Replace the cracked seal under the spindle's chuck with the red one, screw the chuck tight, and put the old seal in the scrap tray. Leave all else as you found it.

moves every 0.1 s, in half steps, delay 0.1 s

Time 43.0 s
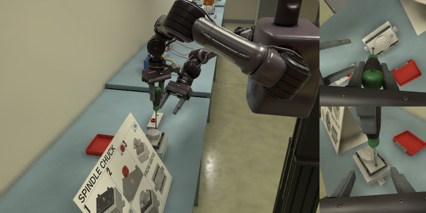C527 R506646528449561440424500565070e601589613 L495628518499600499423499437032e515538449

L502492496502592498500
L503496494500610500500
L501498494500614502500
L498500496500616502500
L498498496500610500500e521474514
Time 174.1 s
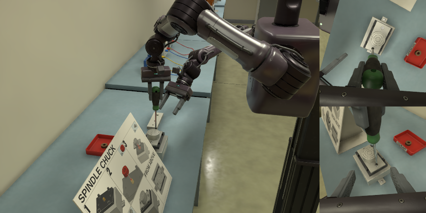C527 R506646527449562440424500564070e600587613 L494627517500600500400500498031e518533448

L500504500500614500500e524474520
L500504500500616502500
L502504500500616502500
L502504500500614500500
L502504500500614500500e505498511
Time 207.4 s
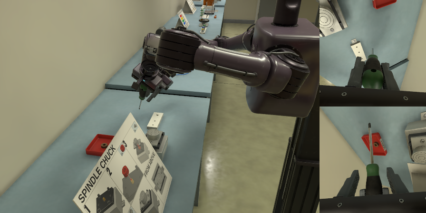C527 R480630530432570478570550449055e574598602 L481624526482582555421455541031e510548416

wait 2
R502498498500500500460
R502498498500500500460
R502498498500500500460
hold
R502498498500500500460
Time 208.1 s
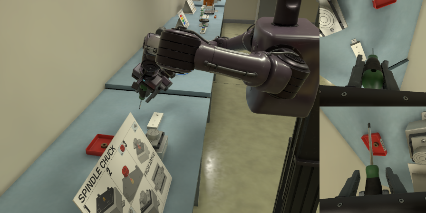C527 R479631530432570477569550449044e573599602 L481624526482582555421455541031e510548416

R502498498500500500463
hold
hold
hold
hold
L502498498500500500524
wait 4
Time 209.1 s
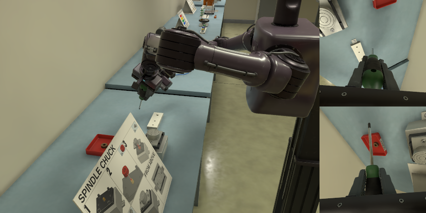C527 R479631530433570477570550449027e573599602 L481624526482582555421455541037e510548417

hold
L505492492
L508480485
L511460473
L514440459500502502500
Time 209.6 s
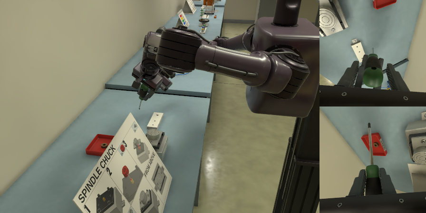C527 R479631530433570477570550449027e573599602 L482622525482582555421455541055e511547415

R504498500502498500500 L517438449497510506525e527470454
R504500504506496501500 L517450449497520512500e529472455
R504504520514488503500 L515468453494530520500e524482458
R506510541524476504500 L512484457491540527500
R512518560534466505500 L512494461491544531500
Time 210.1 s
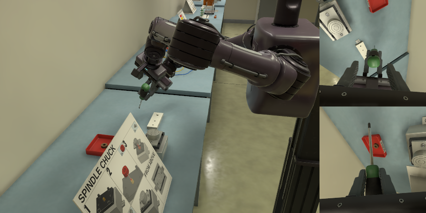C527 R480632532433571478571553455027e575598603 L486608512482581556433449553064e518541402

R515520572539458508500 L512494461491546533500
R514522578543454508500 L512494461489546533500
R514522578544454506500 L512494461489546533500
R514522578544452506500 L512496459491546533500
R514522580544450506500 L512496459491546533500e527498467
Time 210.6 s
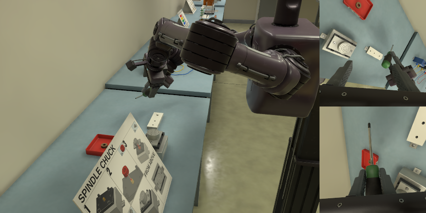C527 R483638552437575480576565508027e587591610 L488607502481581556480441578080e524540391

R514522578544450506500 L512494459489546533500
R514522578542450506500 L512494459489546533500
R514522580542450506500 L512496459489546533500
R514522580542450506500 L510496459489546533500
R514522578540448504500 L510494459489546533500
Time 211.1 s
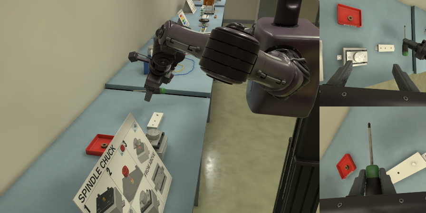C527 R486644574443580482554553566027e596585613 L491606490480580557535452580080e532541381

R515522576538448504500 L512494459491546533500e531510469
R514522578538446504500 L512496459491544533500
R514520578538446504500 L512496459488544535500
R515520576538448504500 L510494461489544533500
R515520572536450504500 L512494463489542531500
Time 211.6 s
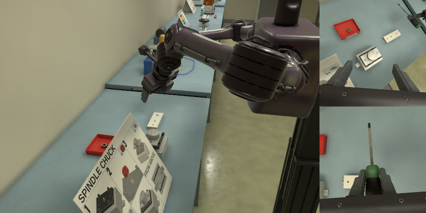C527 R490651596448584485509523597027e600581614 L493605479479579558578478558080e542545371

R510516559528458503500 L509496467491536527500e520530480
R508510541520470502500 L506498477494526520500
R506506523512482501500 L503498486495514510500
hold
hold
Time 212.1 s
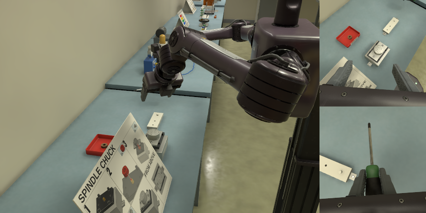C527 R493656611452587487475500597027e600581614 L495604472479579558594500534080e547551366

R502498498500500500500
hold
hold
B500500502
B501500508
B501501518
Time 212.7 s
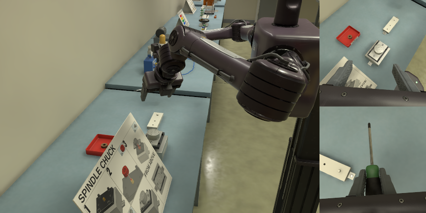C527 R492656611452587487474500597027e599581614 L495604472479579558594500534080e547551366

L502500496 B502501527
R501496494 B502501536
B503502544
B504503551
B504502558
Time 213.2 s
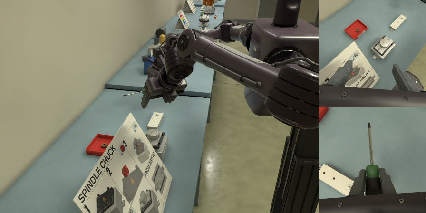C527 R477656596454587481463500593027e583581612 L496604458473579555589500545080e560551359

B504502564
B504503569
B505503573
B505503576
L502498498500500502500 B505504578
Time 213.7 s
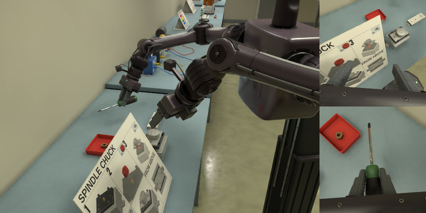C527 R450656558460587470441500581027e548581600 L503604429460579546575500566080e590551349

B505504578
B505503578
L504500498 B505503577
B505503575
B505503571
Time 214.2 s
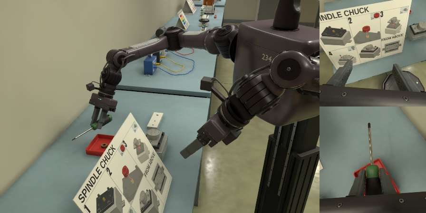C527 R431656504471587460419500559027e513581574 L520604398447578532552501585080e628552348

B504503567
B504502561
B504502555
B503502548
L502498502 B503502540
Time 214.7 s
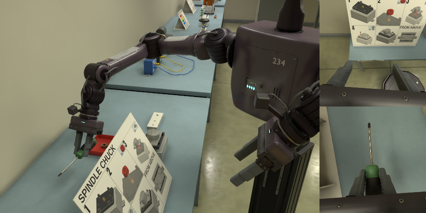C527 R429656458482587454407500537027e490581546 L542604377441578518529501596080e658552355

B502501531
B501501523
B501501514
hold
hold
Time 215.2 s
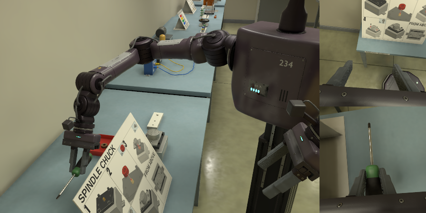C527 R432656437487587452404500527027e483581532 L553604370439578511518501598080e671552361

hold
hold
hold
R504500500
R507508495
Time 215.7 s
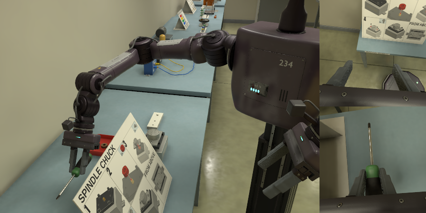C527 R431656438487587452404500527027e483581532 L552604370439579511518501598080e671552361

R511522489
R516542480500498500500
R519556472
R521564472500498502500
R520564476
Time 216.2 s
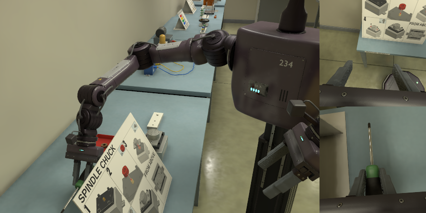C527 R435667432488587452403500526027e482585528 L552604370439579511518501598080e671552361

R517558488
R511548495
R506536501500500500500
R506524501
R502514500
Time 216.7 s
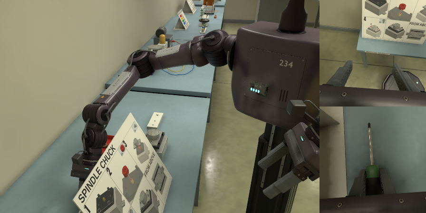C527 R437681429487587452403500525027e482592523 L552604370439579511518501598080e671552361

R502506500
hold
hold
R502498500
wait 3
R502496502500500500523
hold
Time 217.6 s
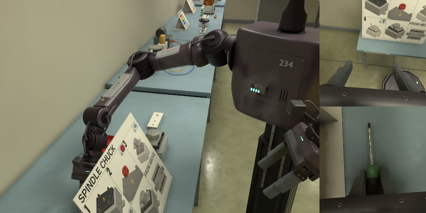C527 R438683429487587452403500525027e482593522 L552604370439579511518501598080e671552361

hold
R502498500
hold
hold
R502494502
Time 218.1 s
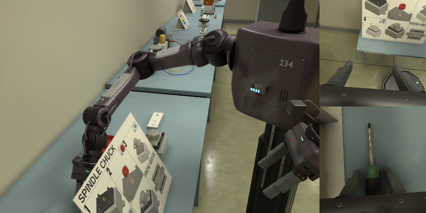C527 R437683429488587452403500525050e482593522 L552604370439579511518501598080e671552361

R503488506
R505476515
R508466521
R507454527500500500530
R505446531498500500500
